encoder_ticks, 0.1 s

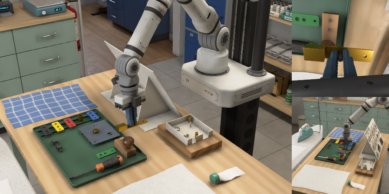R joints -16 38 98 7 42 -90, 599 179 128, 1 9 -100, -98 -20 -3, 9. Torso joints 609. Base. Camera 1240 1314 933, -46 -75 -47, -84 54 -2
1861,2481,3165,2129,2526,1023,9,609,0,0,2048

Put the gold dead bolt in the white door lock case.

1823,2436,3252,2156,2508,761,0,609,0,0,2048
